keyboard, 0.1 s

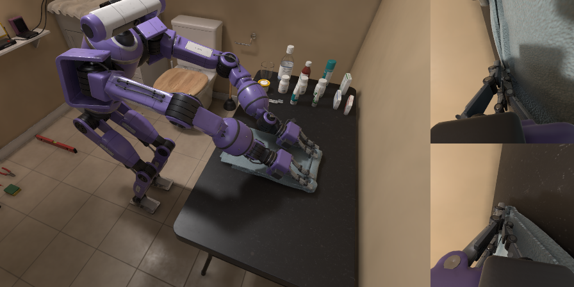R 367 800 556, 86 38 -34, -36 92 14, 2. L 432 792 706, 85 39 -35, -36 92 15, 0. Camera 833, 0 72 69, 100 0 0

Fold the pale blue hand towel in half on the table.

R> d2 r6 s3 z16 L> d2 r4 z18
